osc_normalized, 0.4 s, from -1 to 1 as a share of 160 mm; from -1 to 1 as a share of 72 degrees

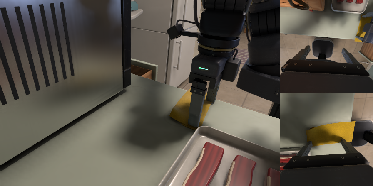R 526 -240 895, 1 0 -100, -100 -1 -1, 100. L 444 -45 1055, 0 0 -100, 0 -100 0, 110. Camera 902 -152 1130, -72 -48 -49, -57 82 2

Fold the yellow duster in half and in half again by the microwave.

[0.004, 0.002, -0.002, -0.001, 0.006, -0.001, -0.81, 0.000, 0.000, 0.000, 0.000, 0.000, 0.000, -1.00]
